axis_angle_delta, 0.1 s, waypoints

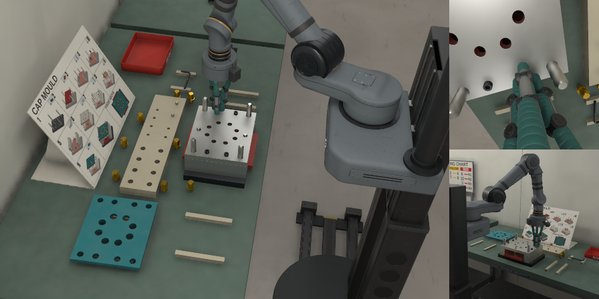R 471 -191 103, -1 -1 -100, 90 44 -1, 12. Base. Camera 275 1214 1304, 9 -71 -70, -99 -16 4

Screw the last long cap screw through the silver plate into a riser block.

position: 0.0 0.0 0.0; rotation: 0.00 0.00 -1.00 4.5; gripper: 1.5
base: 0.0 0.0 0.0
